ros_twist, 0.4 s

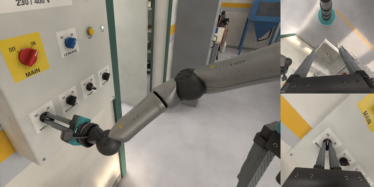R 630 -496 1220, 71 -71 0, -50 -50 71, 10. L 339 -17 1364, 0 0 -100, 0 100 0, 80. Camera 494 4 1583, -28 -80 -53, -94 33 -1

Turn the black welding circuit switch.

right_twist: {linear: {x: -0.006, y: 0.005, z: 0.000}, angular: {x: -0.01, y: 0.01, z: 0.00}}
right_gripper: {position: 0.048}
left_twist: {linear: {x: 0.000, y: 0.000, z: 0.000}, angular: {x: 0.00, y: 0.00, z: 0.00}}
left_gripper: {position: 0.080}
